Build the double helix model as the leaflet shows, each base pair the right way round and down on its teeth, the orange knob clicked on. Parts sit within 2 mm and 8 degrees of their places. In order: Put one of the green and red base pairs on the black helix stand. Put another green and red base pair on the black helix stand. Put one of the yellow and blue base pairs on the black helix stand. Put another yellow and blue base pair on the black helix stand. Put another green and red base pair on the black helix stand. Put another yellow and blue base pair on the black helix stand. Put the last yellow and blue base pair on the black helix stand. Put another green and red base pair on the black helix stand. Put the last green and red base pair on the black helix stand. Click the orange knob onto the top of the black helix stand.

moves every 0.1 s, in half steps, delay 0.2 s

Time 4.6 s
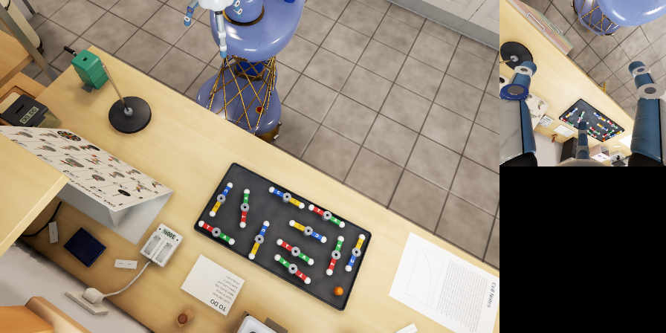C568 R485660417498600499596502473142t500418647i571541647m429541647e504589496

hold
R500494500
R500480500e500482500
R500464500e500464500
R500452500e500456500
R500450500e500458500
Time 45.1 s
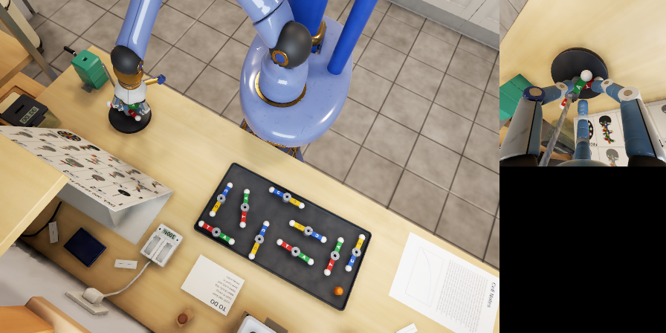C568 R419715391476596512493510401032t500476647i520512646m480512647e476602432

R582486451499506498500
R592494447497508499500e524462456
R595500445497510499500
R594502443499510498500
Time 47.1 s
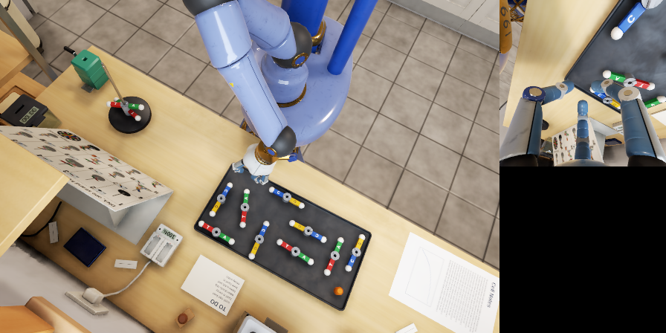C568 R516716336479597513459503409032t500476647i520512646m479512646e489596364

R592512447497510499500e537542421
R588516452497508499500e527554425
R572520460e514564434
R552524470e509558448
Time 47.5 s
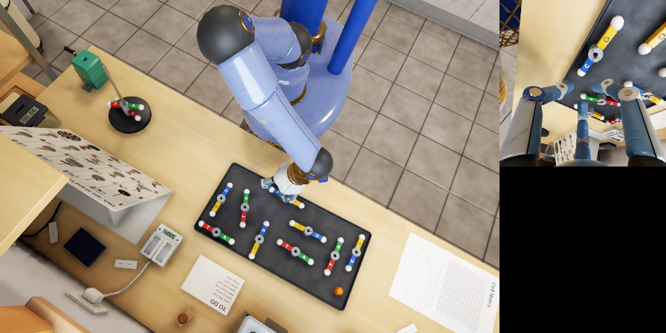C568 R536718324480597513452502412032t500476647i520512646m479512646e497606346

R530526483e504544466
R511524495e500530481
R502514499e495516492
hold
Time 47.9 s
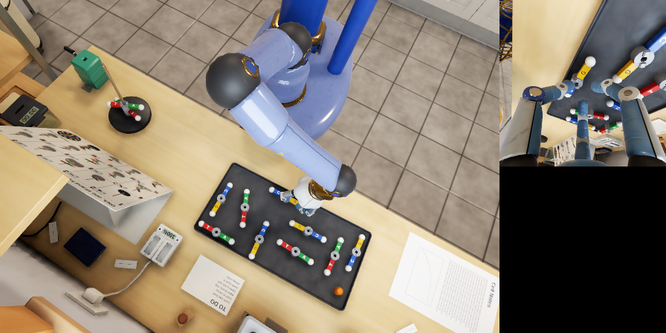C568 R546723319480597513451502413032t500476647i520512646m479512646e498616338

hold
hold
R500500500
hold
hold
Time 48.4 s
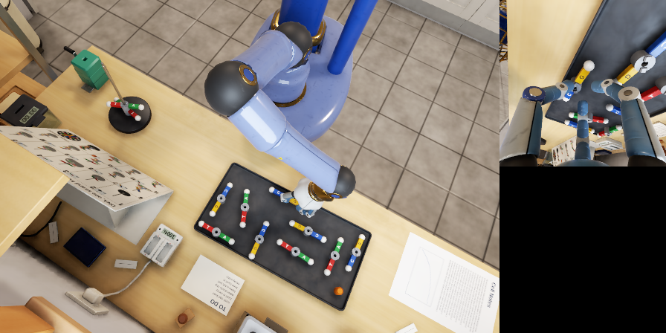C568 R546725319480597513451501413032t500476647i520512646m479512646e497616338

R502508499500502500500e497514495
R503520498e492528488
R502532499e487540484
R500536500e492538484
R500530500
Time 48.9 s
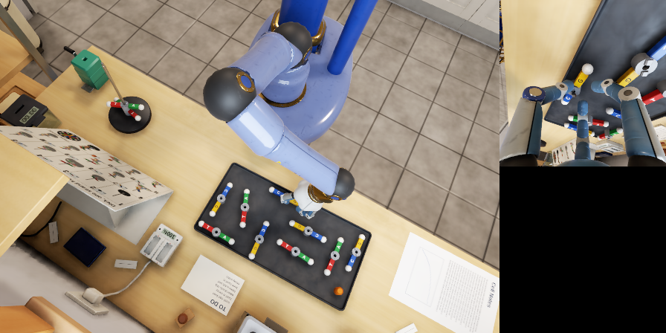C568 R546728319480597513451502413032t500476647i520512646m479512646e496622336

R500520500t500503500i498499500m502499500
R500510500t500506500i496498500m504498500
R497504499m504498500
Rt500503499i498498499m503498499
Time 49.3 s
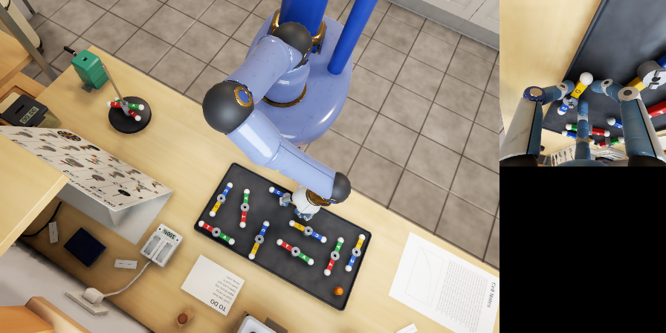C568 R547733319480597513451501413028t500479647i519511646m481511647e496625334

Rt500509495i488493494m512493494
R498502501t500517491i480488488m520488488
Rt500517491i480488488m519488488
Rt500513494i493493496m507492495
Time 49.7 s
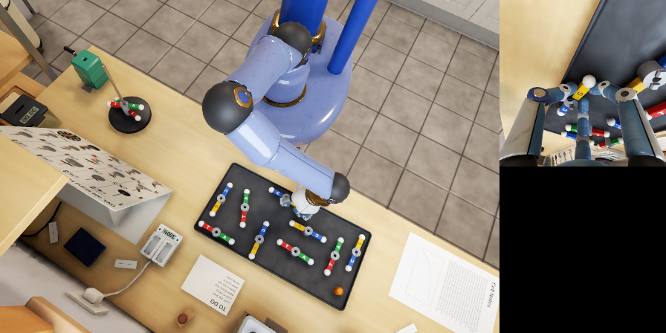C568 R546734319480597513451501413012t500483645i509508642m491508643e496626334

Ri498493498m502492497
Rt500514493
Ri498492497m502491497
hold
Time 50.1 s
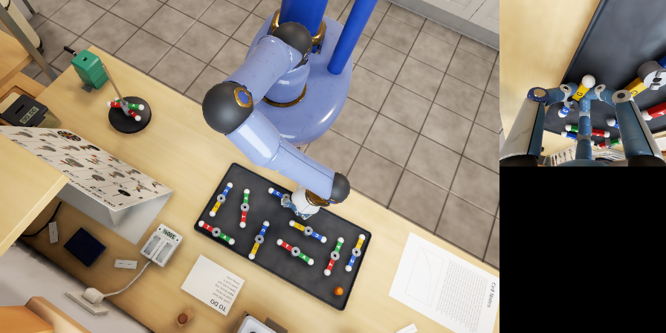C568 R546734319480597513451501413009t500483645i507508642m493508642e496626334

hold
R500490500i498491497m501490497
R500476500
R495458503i499491497
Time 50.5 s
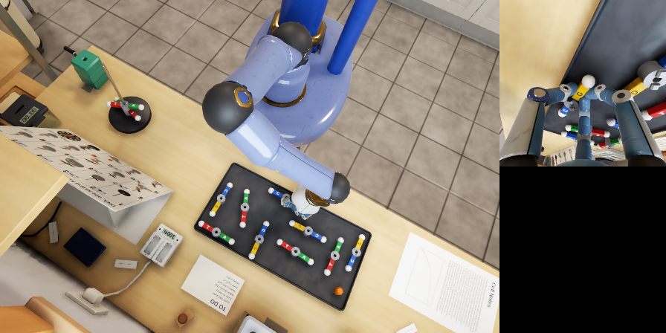C568 R546733319480597513451501413009t500483645i507507642m493507642e496625334

R487444506500502500500
R469434515500506500500t500516491i498490497m501488496
R448434527500512500500t500519490i496488496m503487495
R431442538502520499500t500521488i494487494m506486493
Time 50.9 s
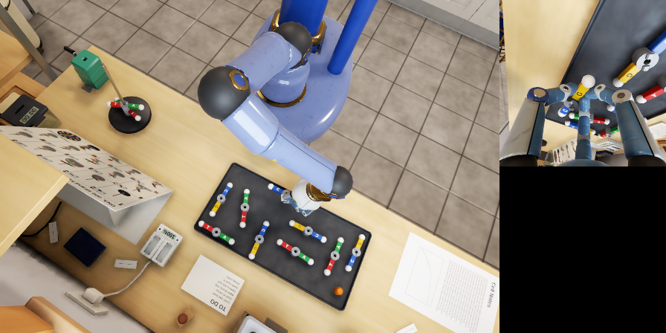C568 R543722320480597513449501414009t500482645i507507642m493507642e492617341

R421452544503528501500t500522487i494486493m507485492
R417460545503534501500m506485492
R418464542502536499500t500520489e453470596
R419464541503538498500e457476598
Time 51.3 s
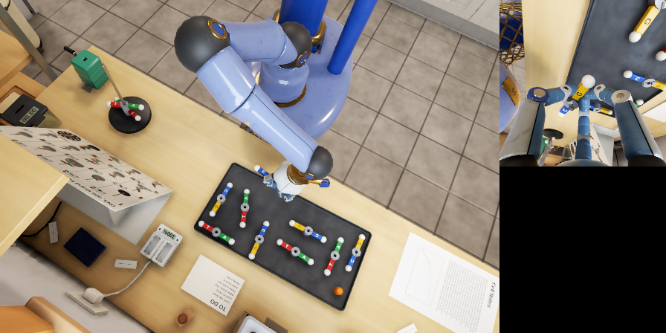C568 R528711329484597516434501425008t500483645i507507642m493507642e482606359

R420466543503538498500i496487494m505485493e468476597
R422466542503538501500e479474600
R420466543503538501500e487478597
R419468541503538501500e493482595
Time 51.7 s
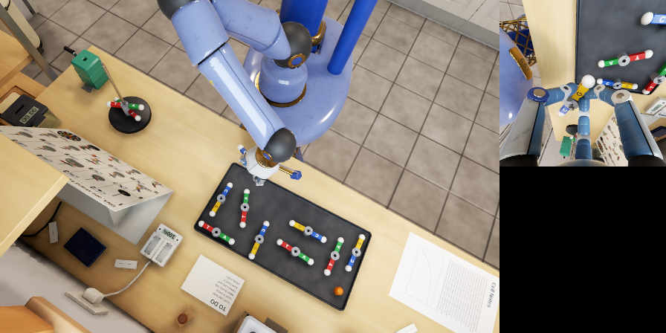C568 R511703338491597521416503446008t500482645i507506642m493507642e474600381

R419468541502538499500t500521488i497486495m504484493e498484592
R419466544502538499500e504488590
R417462545502538499500e508490585
R419464544502538499500i498486495m503484494e513492578
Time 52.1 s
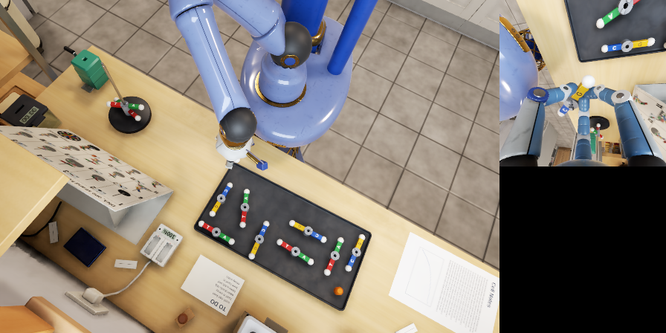C568 R494696347498597523404505472008t500482645i507506642m493507642e474597403

R418466542501536502500e515494567
R419466541501536502500e517496558
R421464540502538499500e517498548
R421464540502538499500i499486495m502484494e515498541
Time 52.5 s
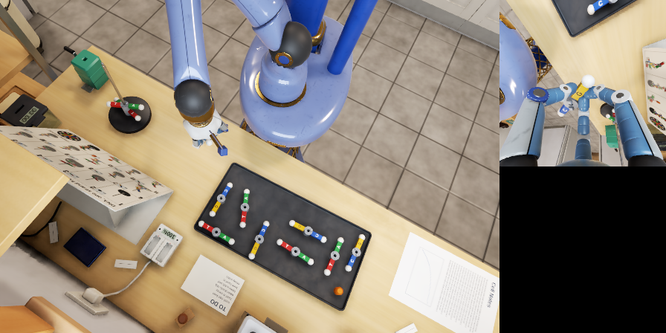C568 R476688357505597522400506499008t500482645i507506642m493506642e477596419

R421466540501538502500e512500533
R421468540501536502500
R420470543502536499500t500522487i500486496
R420468543502538499500
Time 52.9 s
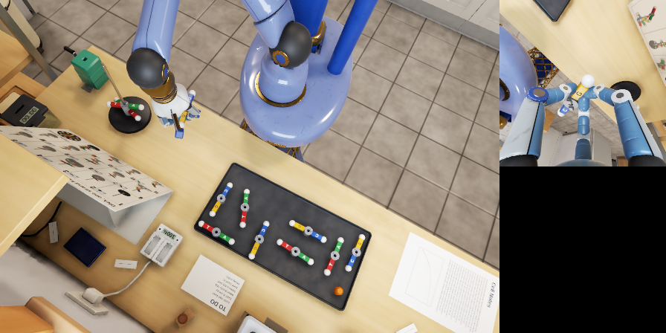C568 R460681365512597519404507527008t500482645i507506642m493506642e479597427

R419466541500538500500
R419464541501536502500e494510509
R419466541501536502500
R420468543500538500500
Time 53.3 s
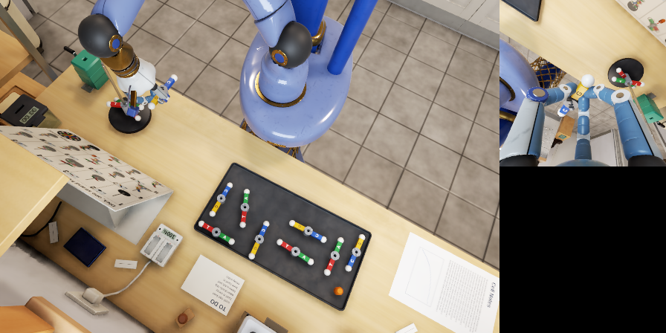C568 R443673374519597515416508553008t500482645i507506642m493506642e479598430

R421468544500538500500
R417466545500536500500
R413468545501534502500
R414470544501528502500
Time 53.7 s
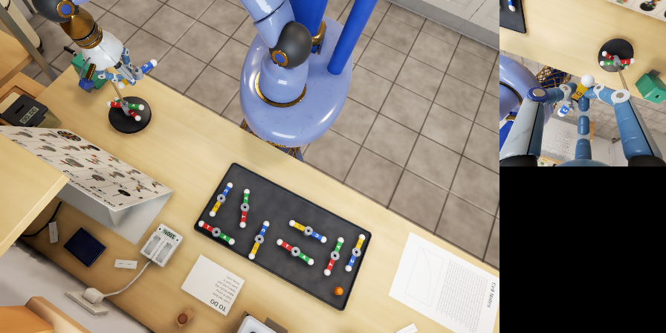C568 R425666384523597508434510574008t500482645i507506642m493506642e475601429

R423474539501518502500
R434480531501510502500
R447490525503506501500
R468500516
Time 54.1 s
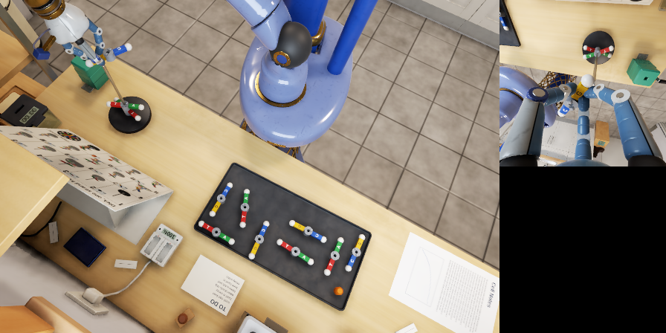C568 R409660392524597504446510584008t500482645i507506642m493506642e468608424

R484508508
R494508502t500520488i502488497m499487496
Rt500516491i504491499m497490498
hold
